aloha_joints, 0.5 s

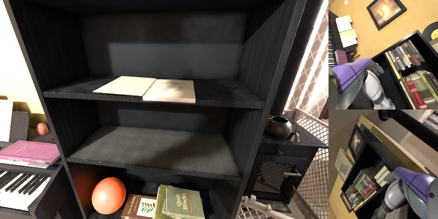R joints 89 37 16 115 85 -80 80, 395 -207 1508, 14 99 0, 92 -13 37, 96, tips 15 -12 123, 21 106 124, 4 106 125, -13 107 122. L joints 63 100 44 123 100 -87 138, 275 295 1532, 78 -62 -3, -60 -77 19, 90, tips 15 6 124, 21 -99 126, 4 -100 125, -13 -100 122. Torso joints 468. Camera 159 13 1390, 90 13 -42, 14 -99 0
[1.100, 1.754, 0.759, 2.147, 1.737, -1.516, 2.400, 0.94, 0.015, 0.006, 0.124, 0.021, -0.099, 0.126, 0.004, -0.100, 0.125, -0.013, -0.100, 0.122, 1.550, 0.638, 0.278, 2.015, 1.483, -1.391, 1.396, 1.00, 0.015, -0.012, 0.123, 0.021, 0.106, 0.124, 0.004, 0.106, 0.125, -0.013, 0.107, 0.122, 0.468]

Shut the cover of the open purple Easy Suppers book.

[1.041, 1.407, 0.666, 2.328, 1.168, -1.449, 2.295, 0.57, 0.015, -0.017, 0.124, 0.021, -0.082, 0.126, 0.004, -0.085, 0.125, -0.012, -0.083, 0.122, 1.550, 0.638, 0.279, 2.015, 1.484, -1.391, 1.396, 1.00, 0.015, -0.012, 0.123, 0.021, 0.106, 0.124, 0.004, 0.106, 0.125, -0.013, 0.107, 0.122, 0.468]
